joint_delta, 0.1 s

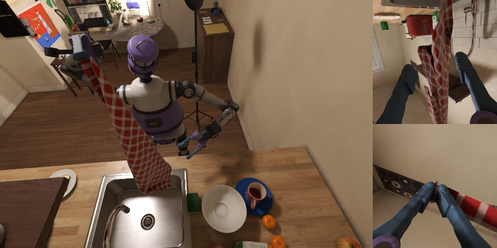R joints 157 5 -114 55 -99 29 152, 554 11 813, 89 36 28, 26 10 -96, 1. L joints 15 60 -7 125 103 -39 -19, 471 209 221, 53 -83 -18, 81 56 -17, 62. Torso joints 263. Camera 925 241 1004, -63 -1 -78, 6 100 -6

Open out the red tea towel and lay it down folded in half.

R500500499500498499503499 L463477482534434602618500
